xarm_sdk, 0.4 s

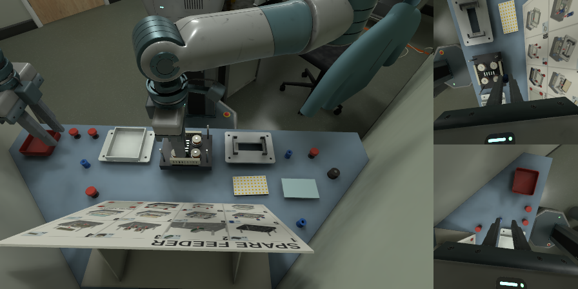R 599 -285 128, 0 0 -100, -100 -1 0, 32. L 634 40 134, 0 0 -100, 100 0 0, 16. Base. Camera 921 121 578, -56 1 -83, -1 100 2
right.set_servo_cartesian([598.7, -285.4, 128.1, -180.0, 0.1, -89.4])
right.set_gripper_position(212)
left.set_servo_cartesian([633.9, 40.0, 134.4, -179.9, -0.1, 89.9])
left.set_gripper_position(105)
base.move(0.0, 0.0, 0.0)

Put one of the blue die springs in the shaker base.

right.set_servo_cartesian([598.7, -285.8, 128.0, -180.0, 0.1, -89.4])
left.set_servo_cartesian([610.4, -22.9, 123.1, -179.9, 0.1, 89.9])
left.set_gripper_position(0)
